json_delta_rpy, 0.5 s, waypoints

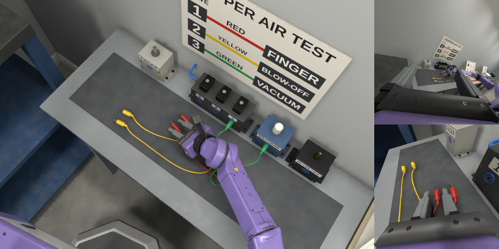R 550 -97 18, 30 78 -56, 93 -36 0, 30. L 322 458 367, 72 -69 -7, -64 -71 30, 94. Camera 206 -293 1010, 34 16 -93, 42 -91 0

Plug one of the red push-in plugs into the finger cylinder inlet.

{"right": {"position": {"x": 2.7, "y": 8.0, "z": 20.0}, "rotation": {"roll": -0.4, "pitch": 0.2, "yaw": -0.4}, "grip": 0.00}, "left": {"position": {"x": 0.7, "y": 0.3, "z": -0.2}}}
